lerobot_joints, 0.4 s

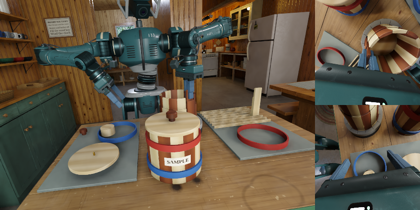R joints 86 53 -94 107 -72 58 137, 441 -119 171, -1 55 -84, 100 1 0, 110. L joints 100 34 -106 87 99 -81 -12, 513 163 182, -1 0 -100, -90 -43 0, 8. Torso joints 479. Base. Camera 1155 -17 372, -95 7 -32, 10 99 -8
{"right_j1.pos": 86.2, "right_j2.pos": 52.7, "right_j3.pos": -94.3, "right_j4.pos": 106.9, "right_j5.pos": -72.1, "right_j6.pos": 57.9, "right_j7.pos": 136.7, "right_grip.pos": 100, "left_j1.pos": 100.2, "left_j2.pos": 33.5, "left_j3.pos": -105.7, "left_j4.pos": 87.5, "left_j5.pos": 99.2, "left_j6.pos": -80.8, "left_j7.pos": -12.2, "left_grip.pos": 7, "t1.pos": 479.4, "forward.pos": 0.0, "left.pos": 0.0, "turn_left.pos": 0.0}

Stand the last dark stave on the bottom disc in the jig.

{"right_j1.pos": 86.2, "right_j2.pos": 52.7, "right_j3.pos": -94.3, "right_j4.pos": 106.9, "right_j5.pos": -72.1, "right_j6.pos": 57.9, "right_j7.pos": 136.7, "right_grip.pos": 100, "left_j1.pos": 99.8, "left_j2.pos": 33.5, "left_j3.pos": -105.8, "left_j4.pos": 87.8, "left_j5.pos": 98.9, "left_j6.pos": -80.4, "left_j7.pos": -11.8, "left_grip.pos": 0, "t1.pos": 479.4, "forward.pos": 0.0, "left.pos": -0.2, "turn_left.pos": 0.0}
